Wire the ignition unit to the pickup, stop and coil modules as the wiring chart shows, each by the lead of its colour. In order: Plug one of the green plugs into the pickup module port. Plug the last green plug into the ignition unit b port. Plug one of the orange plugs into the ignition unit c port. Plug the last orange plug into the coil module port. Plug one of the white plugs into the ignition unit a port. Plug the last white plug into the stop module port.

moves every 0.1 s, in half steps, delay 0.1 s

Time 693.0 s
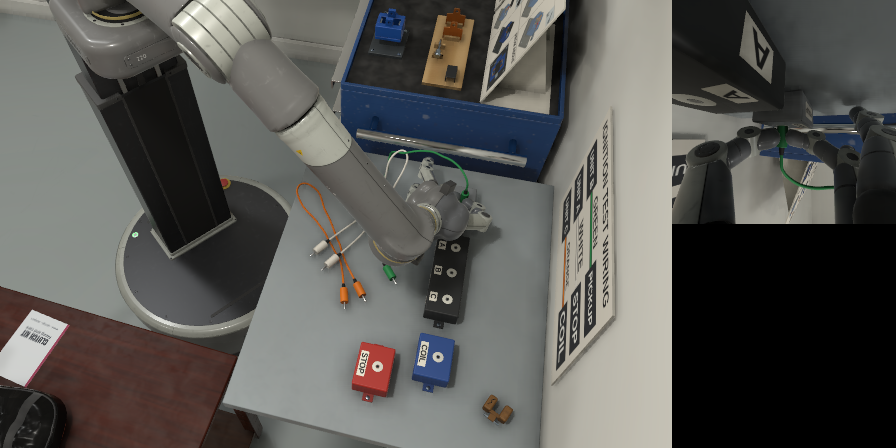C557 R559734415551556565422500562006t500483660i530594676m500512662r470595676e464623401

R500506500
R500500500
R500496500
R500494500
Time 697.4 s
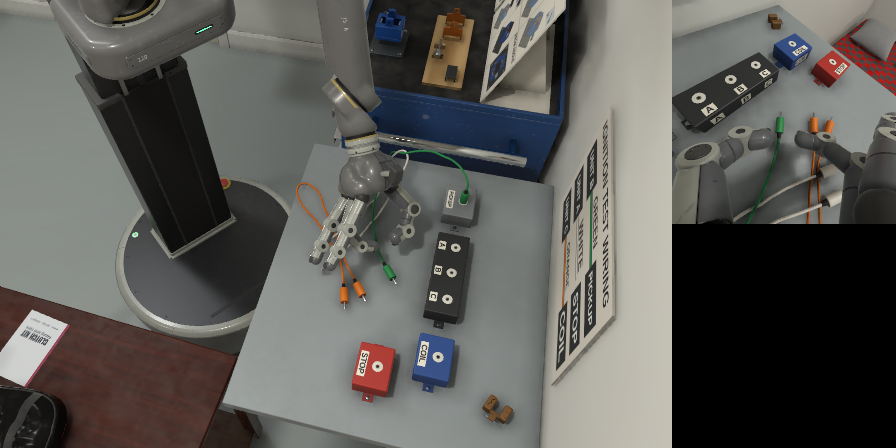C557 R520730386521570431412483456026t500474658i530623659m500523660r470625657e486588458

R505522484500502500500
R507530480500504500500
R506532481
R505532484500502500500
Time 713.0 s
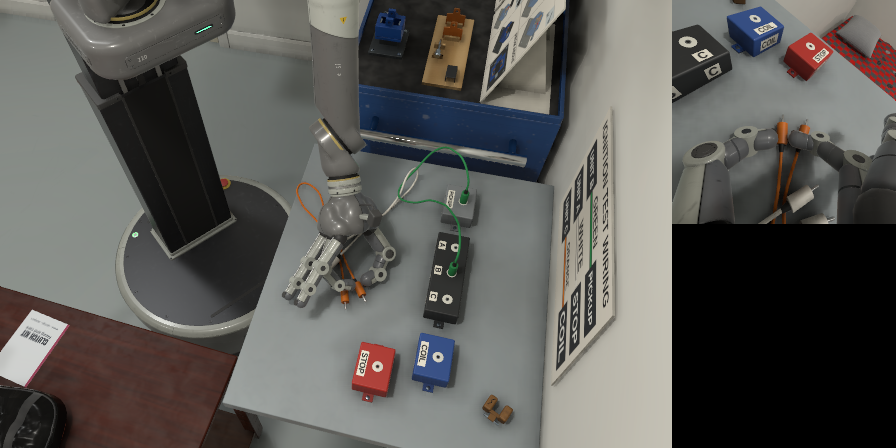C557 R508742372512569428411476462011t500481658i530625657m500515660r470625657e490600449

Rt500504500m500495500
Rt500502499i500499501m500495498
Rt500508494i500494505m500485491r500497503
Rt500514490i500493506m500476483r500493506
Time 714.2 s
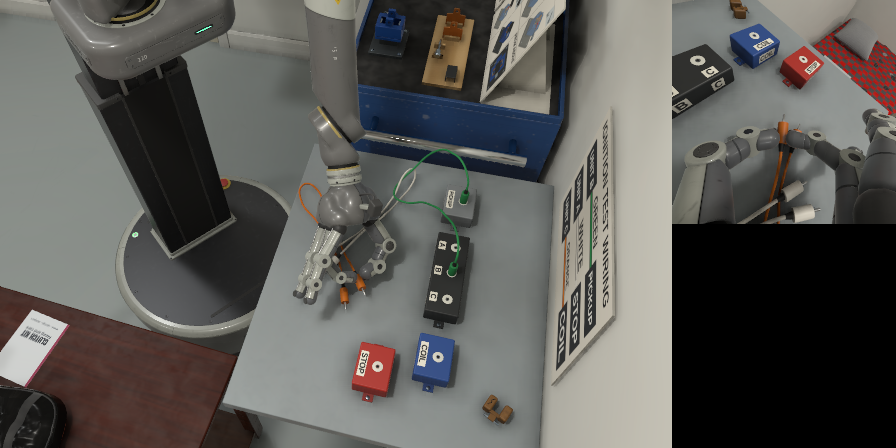C557 R508732372512569428411476462006t500482659i530605671m500512661r470604673e486591451

Ri500492504
R502500499
Rr500497502
Ri500497501r500495503
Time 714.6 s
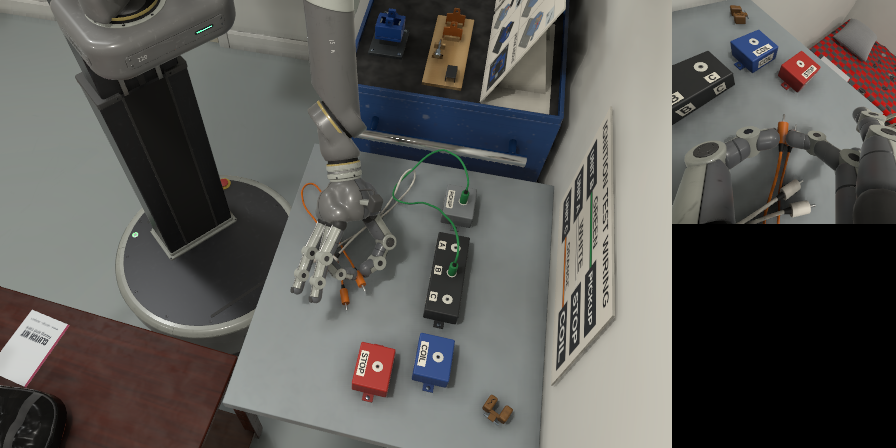C557 R508731372512569428411476462006t500482659i530597675m500512661r470606671e486591452

hold
R500496500r500499500
R502476499502502496500r500499500
R506452498503506490500r500498501
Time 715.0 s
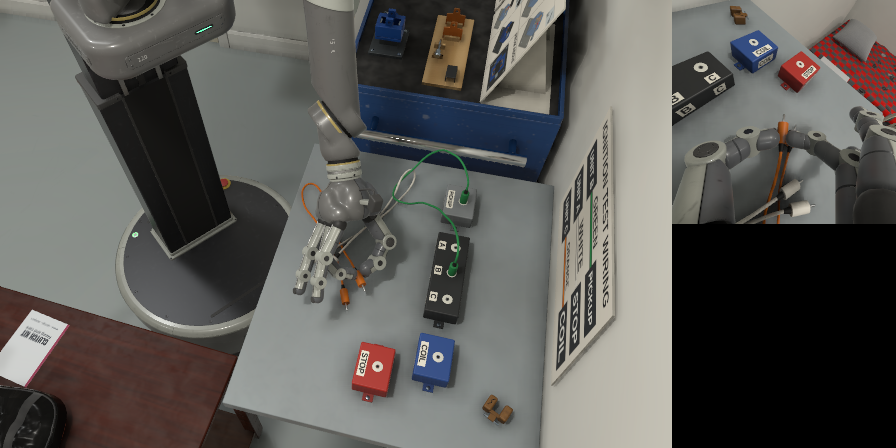C557 R508731372512569428411476462006t500482659i530594676m500512661r470602674e486590452

R518434497505514479500r500496502
R532426494505522466500e455442489
R551432488505530459500m500485491
R561444485506536458500t500512492m500482489r500498501
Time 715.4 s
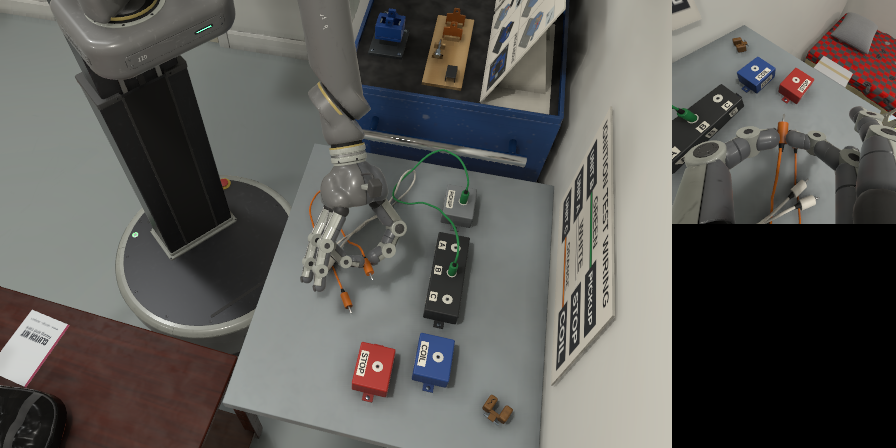C557 R512718371516569429405492471006t500482659i530594676m500512661r470599675e478579451

R562462487515538457500t500514491m500480487
R553478488524534455500t500516490m500477485
R542486486534530455500t500517488m500475483r500499500
R533492488540526456500t500519487m500473481
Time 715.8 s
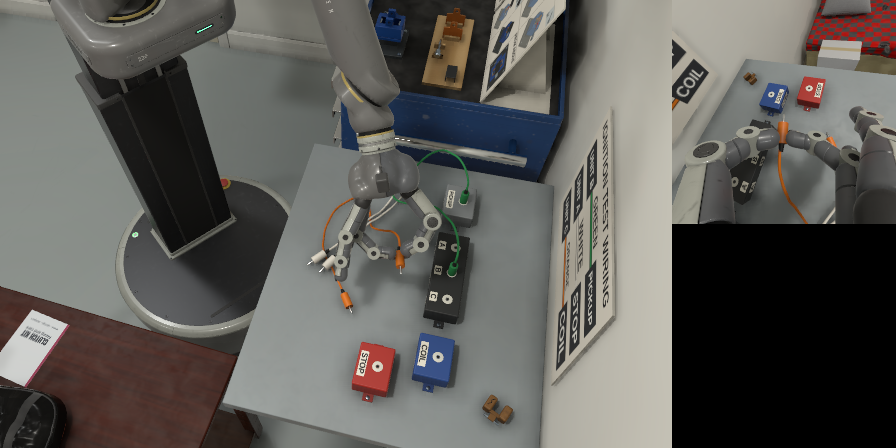C557 R525709368519571432403526499006t500482659i530594676m500512661r470597676e473575447

R529496489542524456500r500499500
R527500490546522459500r500498501
R525502489549520459500
R520504490550518461500
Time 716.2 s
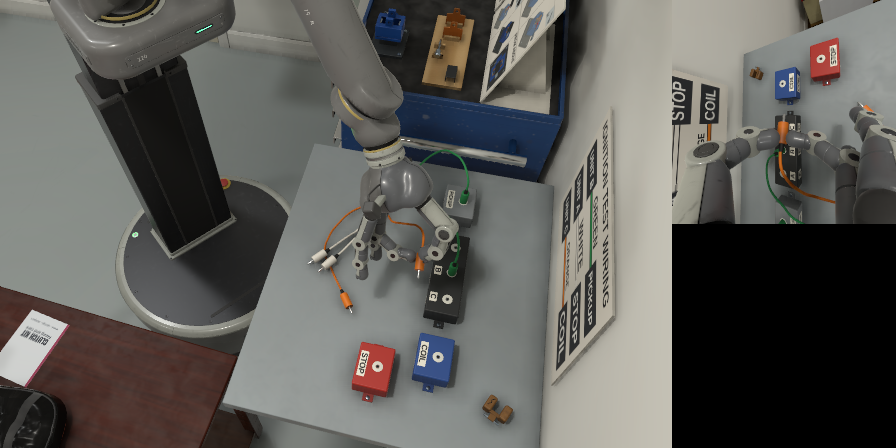C557 R534708366534582454422552535006t500483659i530594676m500512661r470596676e460572430

R517506490553518461500
R520508490554516463500
R520510490556516464500e463536433
R520514493557516466500e462548428
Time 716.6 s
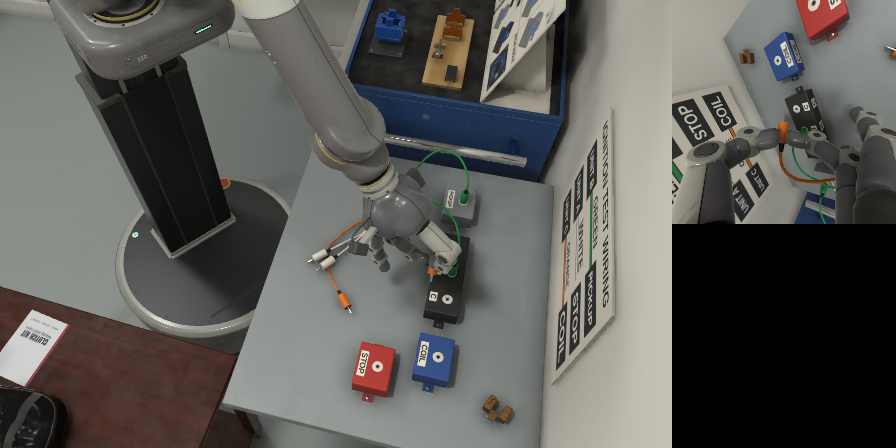C557 R538709365551583477442553562006t500483659i530594676m500512661r470595677e453576419

R516518491556514469500
R517522493558512470500
R520530493560512473500m500471480
R517538493558512477500
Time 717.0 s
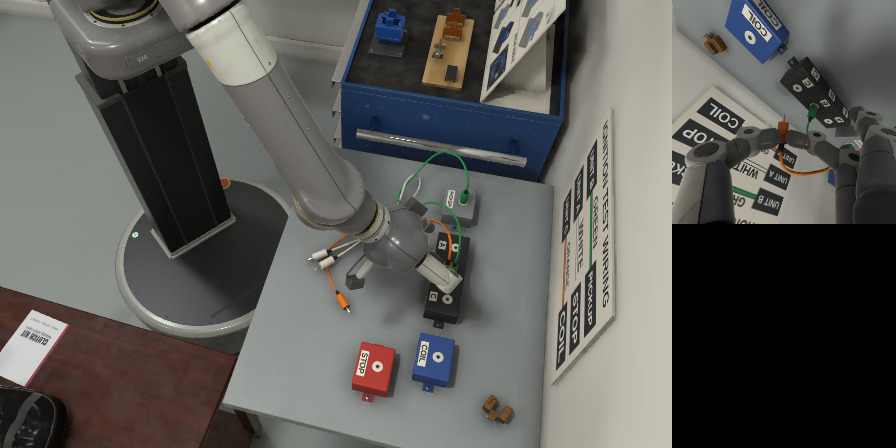C557 R543712364568573503463531587006t500483659i530594676m500512661r470595677e447587405

R512544496543508484500
R507544500527504490500
R504530502514502495500
R501514502t500518488m500473481
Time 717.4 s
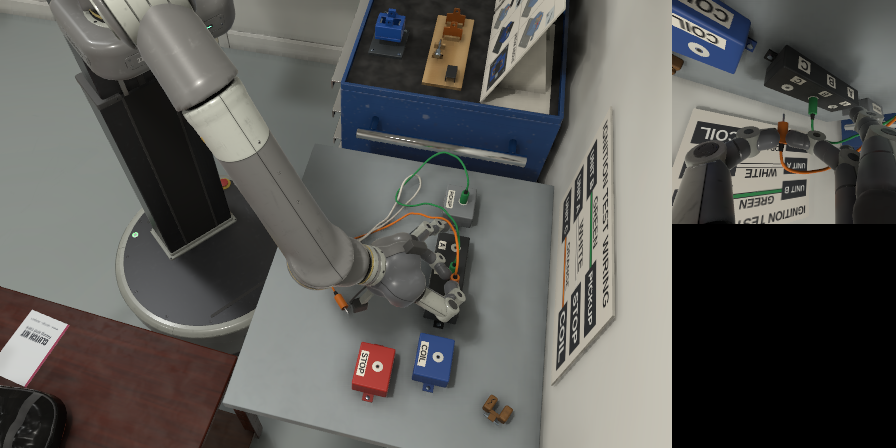C557 R546720363577561520471505596006t500483659i530594676m500512661r470594677e445605394

Rt500515491i500497501m500478486r500497501
Rt500512493i500495502m500483490r500496501
Rt500510494i500498501m500485491r500497501
Ri500501500r500501500
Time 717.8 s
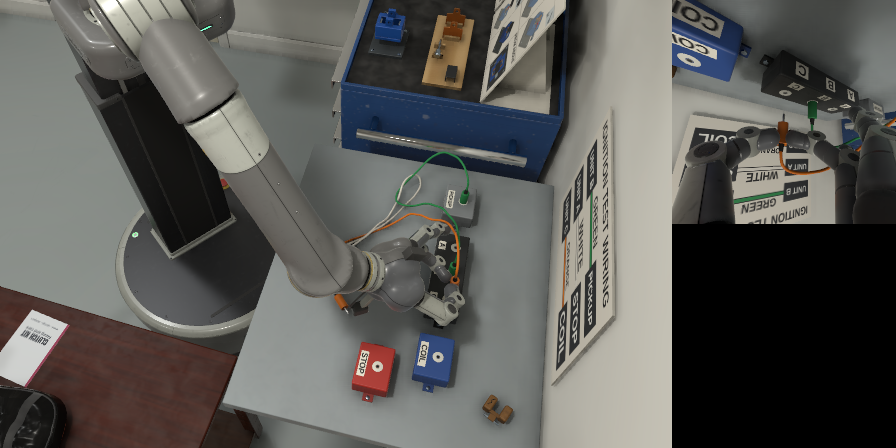C557 R547722363578560521472503596006t500483659i530592677m500512661r470592677e445607394

Rr500502499
hold
Ri500501499r500502499
hold
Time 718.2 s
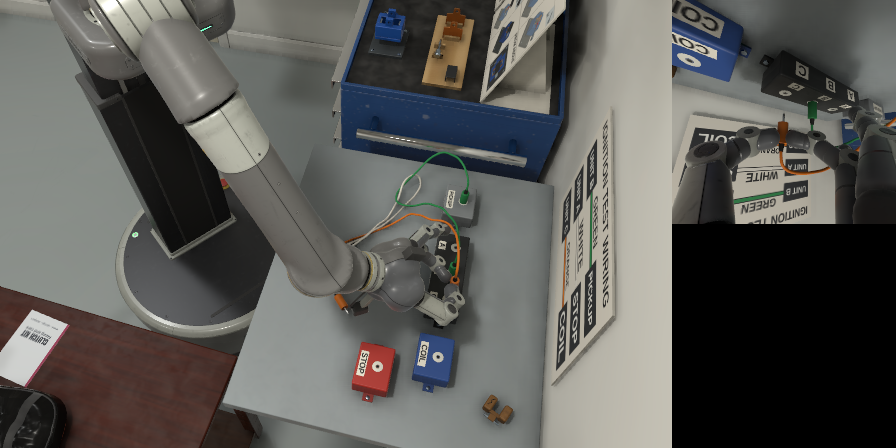C557 R547722363578560521472503596006t500482659i530593677m500512661r470592677e445607394

hold
R499506498500500503500
R497516500497500510500
R497522500497500510500
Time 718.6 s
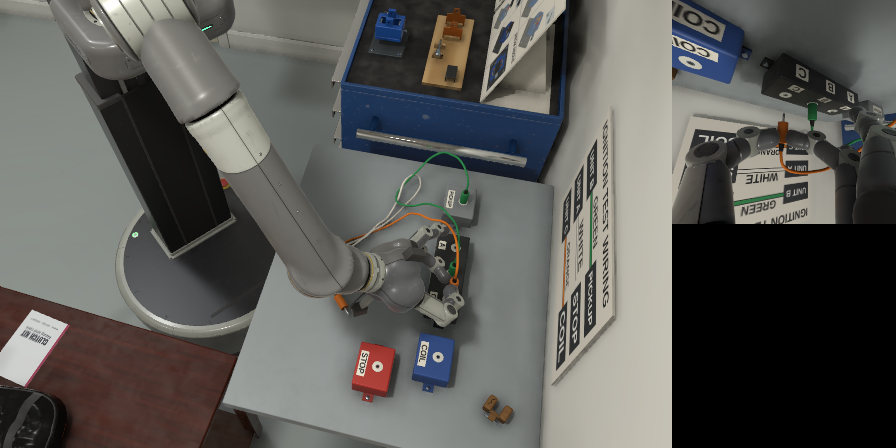C557 R546724363576562520471503596006t500482659i530593676m500512661r470594677e446607394

R499522498496500508500t500511493i500501500m500483490
R497520500t500511494m500485491
R500516500500500503500t500511493m500483490
R500514500t500511494m500485491
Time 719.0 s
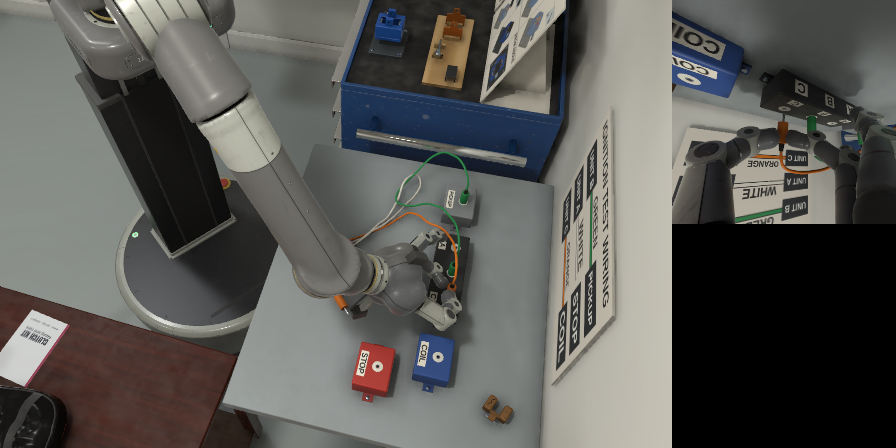C557 R546728362573565519471504596006t500482659i530595676m500512661r470594677e448608395

R500514500
R500510500
hold
Rt500512492m500482489
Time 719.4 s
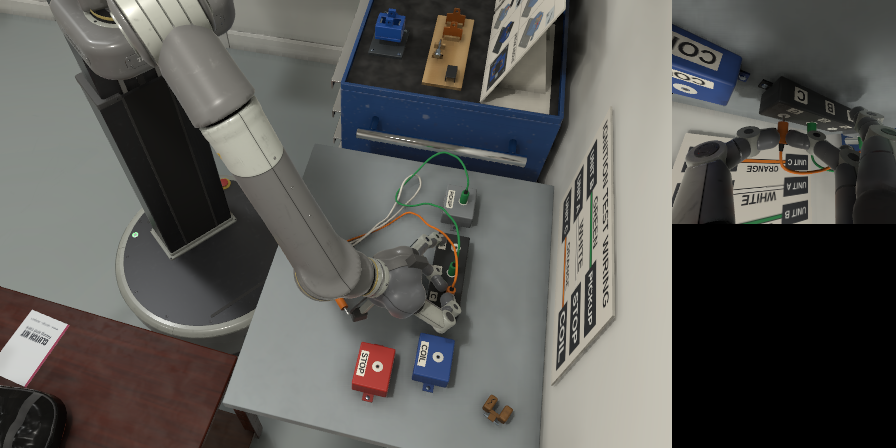C557 R546730362573566520471504596006t500483660i530595676m500512661r470594677e449610395

Rt500514491m500479487
Rt500516490m500476485
R497506500500500497500t500518488m500473482
R497512500501500492500t500520487m500471480
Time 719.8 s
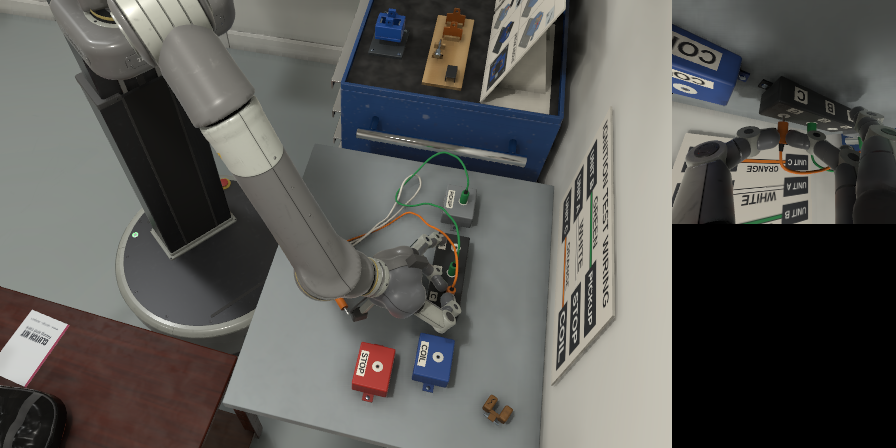C557 R546730363573565519471504596006t500483660i530595676m500512661r470594677e449610395

R497514500503502490500
R500514500m500471479
R500516500
R501518502
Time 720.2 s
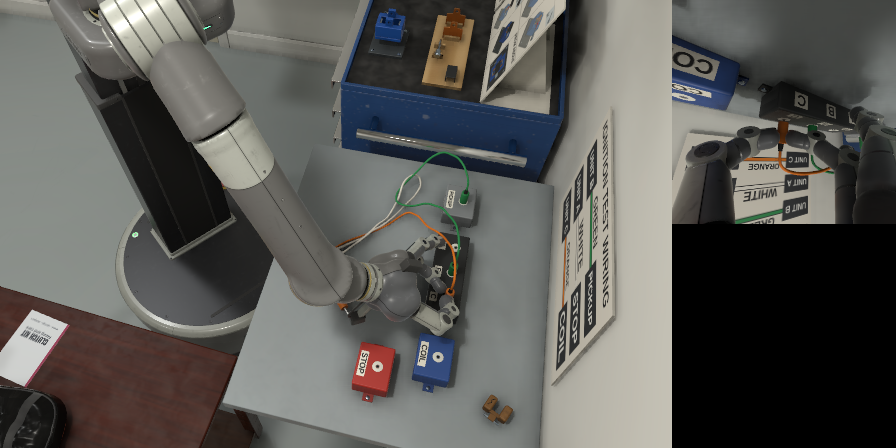C557 R546731362577561519472504596006t500482660i530595676m500512661r470594677e446613392

R501522502
R500524500
R500520500
hold
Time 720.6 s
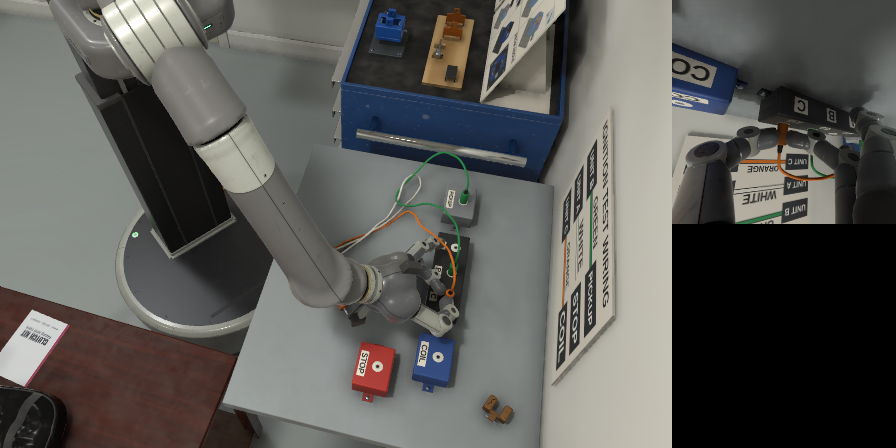C557 R546733362577561519472505596006t500482660i530595676m500512660r470594677e447615392

R500516500501500502500
hold
hold
hold
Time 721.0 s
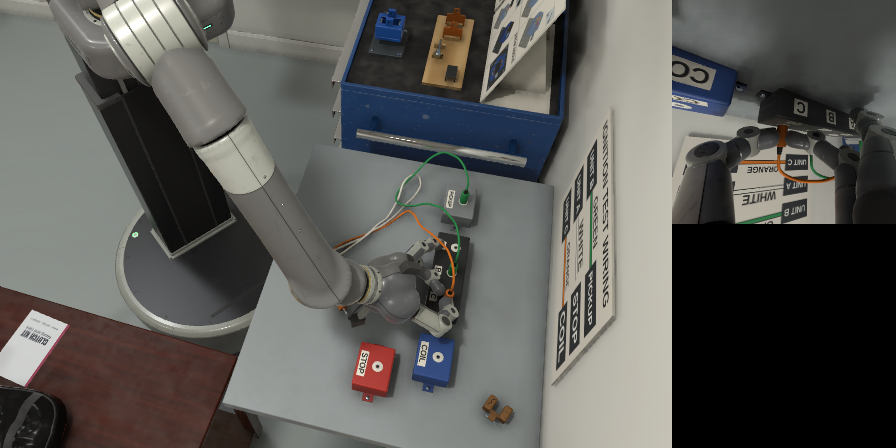C557 R546733362577561520472505596006t500482660i530595676m500511660r470594677e447615392

hold
R500508500
R500502500
R500498500
R500496500
hold
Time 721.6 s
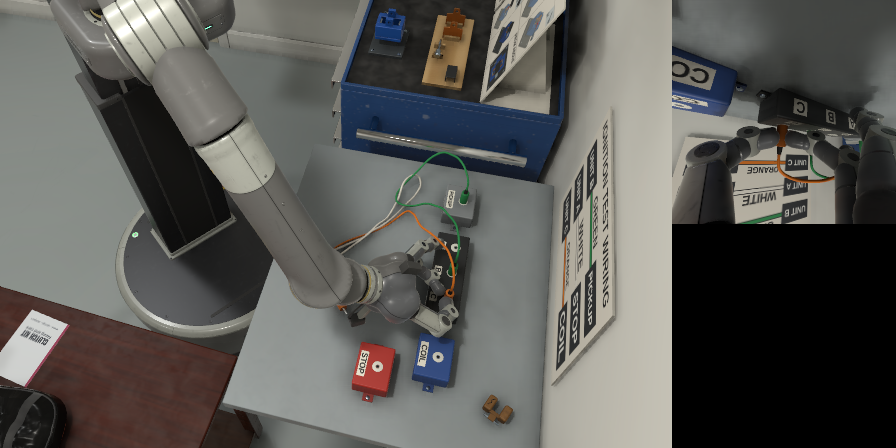C557 R546733362576561520472504596006t500482661i530595676m500511660r470594677e447615392

R500496500
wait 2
R500498500t500511493m500485492
R500502500t500500499m500499500
R499502498t500498500m500501500
R497500500t500497500m500503500
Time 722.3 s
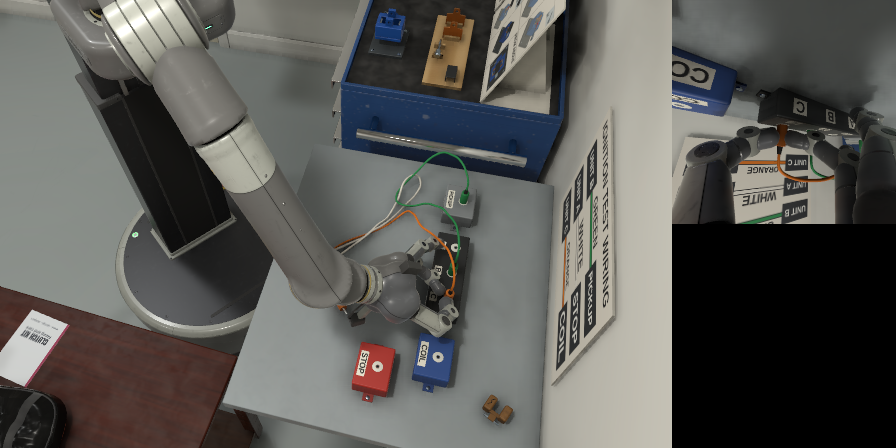C557 R546733363576561520472504596006t500482661i530595676m500511660r470594677e447615392

R497500500t500495500m500504499
R494496499t500493499i500509496m500508500r500509496
R488488497t500493498i500517491m500510500r500519490
R479476495t500496498i500517490r500519489
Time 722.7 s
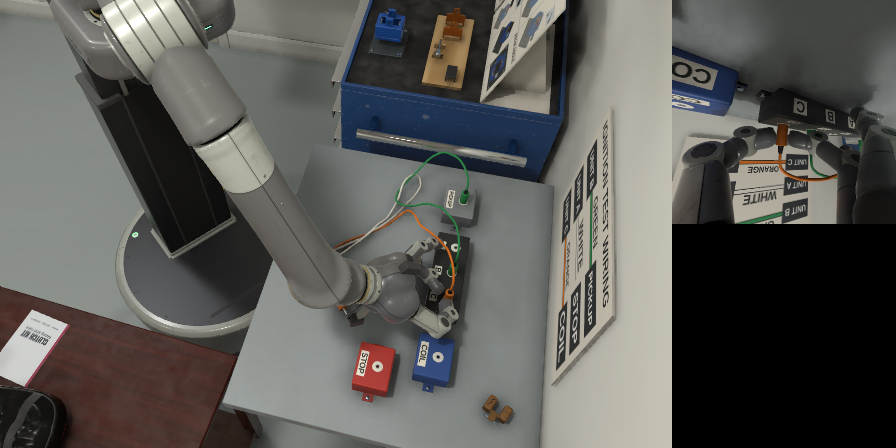C557 R545733362576561520472504596014t500478660i530596676m500515660r470596676e446614392

R469456495i500516489r500515490
R459438495501504502500t500500499i500514489r500511491e464438504
R452426495501522502500i500511492r500511491e447414512
R450426502500538500500i500507495r500510492e438404521
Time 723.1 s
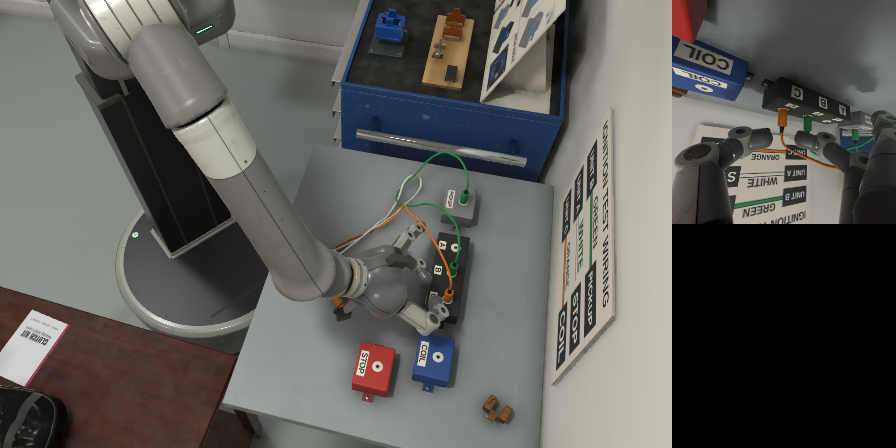C557 R538724361576562518474504596026t500474658i530617663m500523660r470616664e441605392

R456448508499538498500i500503497r500508493e440428517
R466470508500530497500r500505495e440462502
R474482505501526494500i500501499r500501499e446480497
R476482505500526493500i500503497e464478504
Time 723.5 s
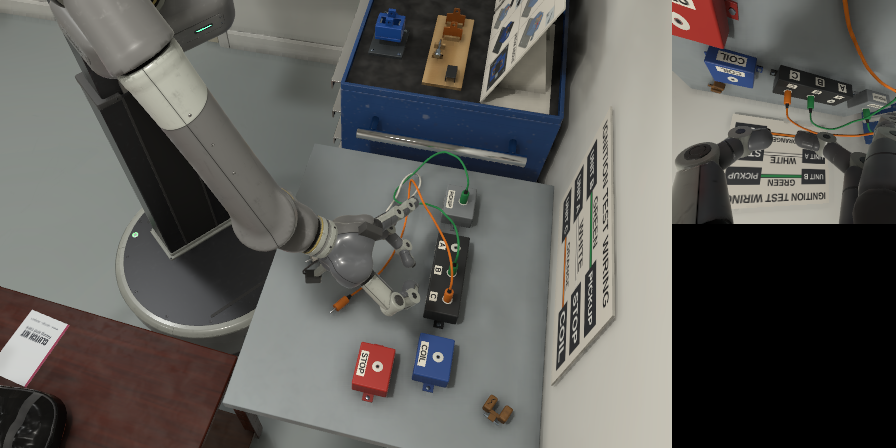C557 R528711361579561495503504600026t500474658i530621661m500523660r470624657e424588395

R473482507501530494500i500503497r500502498e486472515
R469486508506534498500i500505496r500501499e510462527
R466490508510536497500i500503497e531456539
R463490507513540498500e541454546
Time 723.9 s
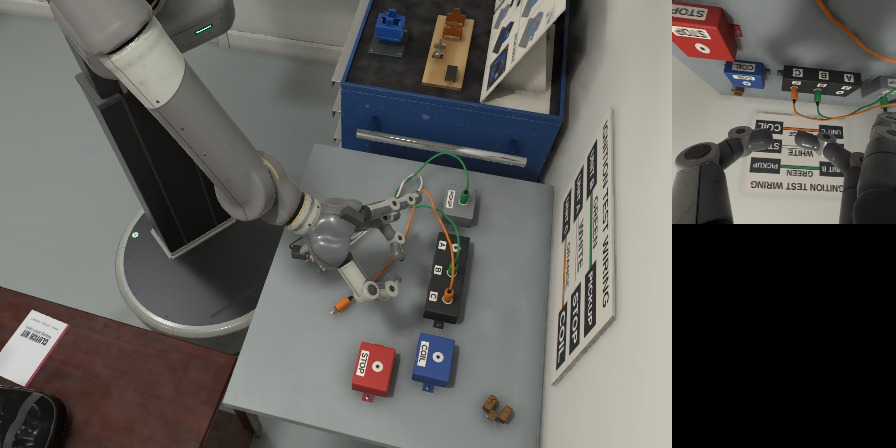C557 R523708362579559480524502597026t500474658i530620661m500523660r470624657e424583399

R456496507519548506500i500504496
R449502508527554513500i500503497
R447516509533558518500
R450532509531556519500
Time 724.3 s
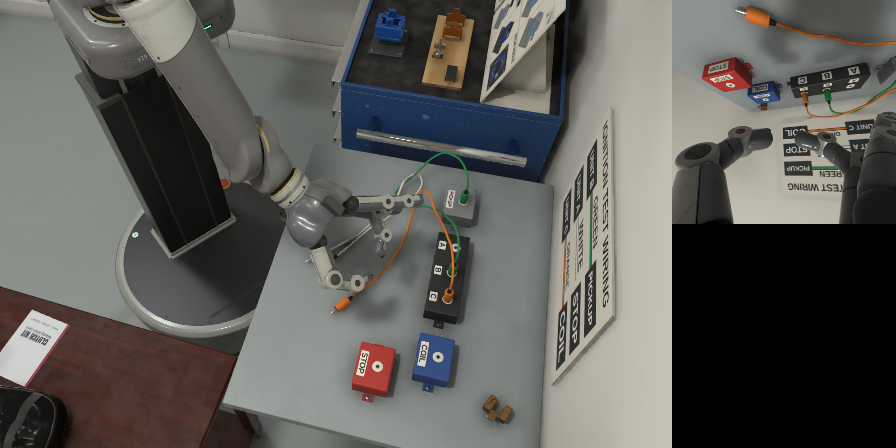C557 R513707364566565463556489582026t500474658i530620661m500523660r470624658e431572409

R454556509526552518500i500503497
R459576508519546516500
R474578505509528508500i500503497
R488566501501512504500i500506494
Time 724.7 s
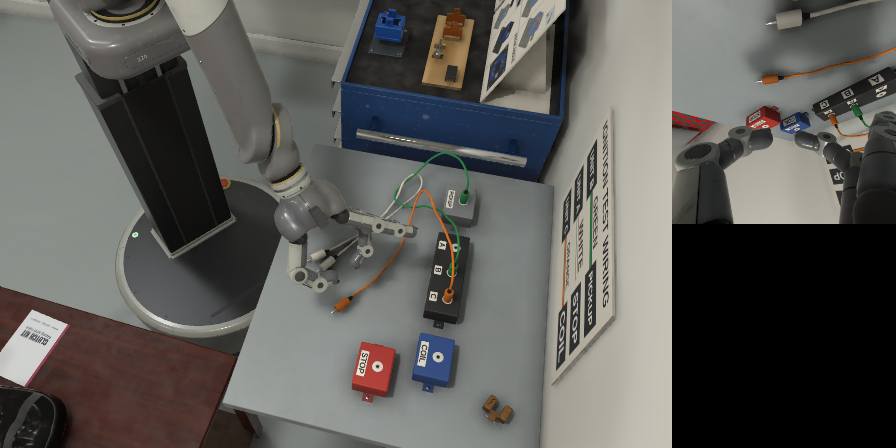C557 R501719366542580457584484552026t500474658i530618663m500523660r470624658e445572417

R494540499
hold
hold
R500500500
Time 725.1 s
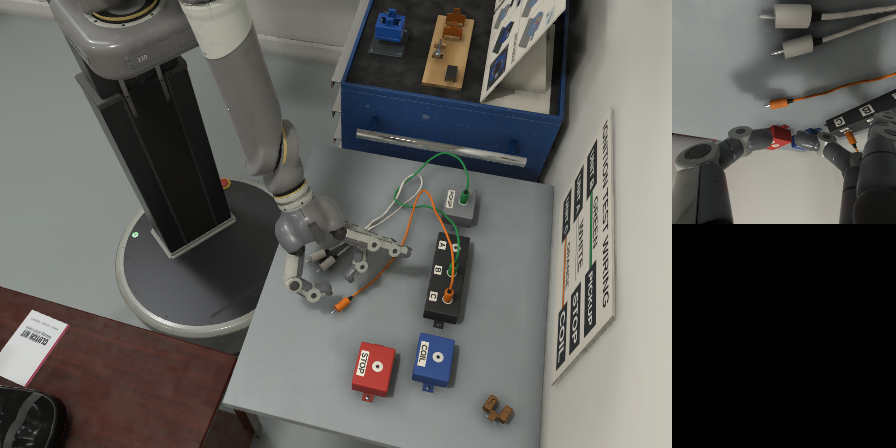C557 R500729366538581455587485548026t500474658i530619662m500523660r470624658e451578415

hold
hold
R500480500504506499500
R502462499510514500500
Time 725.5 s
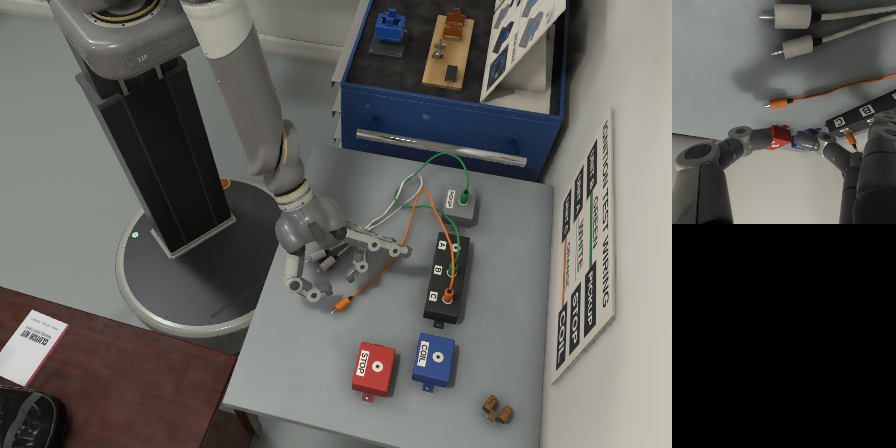C557 R500729366538581455587485548026t500474658i530619662m500523660r470624658e451578415

R502456496521528502500
R502462496531538502500
R505468494537544503500
R505476494539548506500
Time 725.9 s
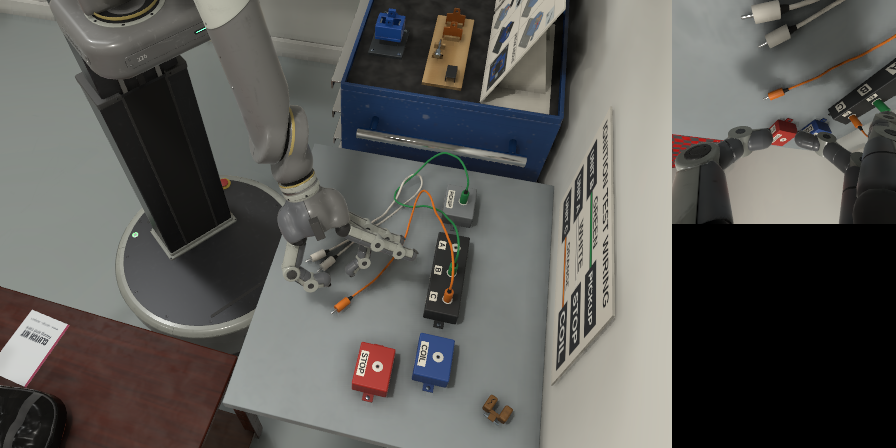C557 R500720365530587461594480527026t500474658i530619662m500523660r470624658e450571423

R509484496533550508500
R509488496524550512500e577524558
R505496496512548516500e579534561
R504502495499550518500e582544569
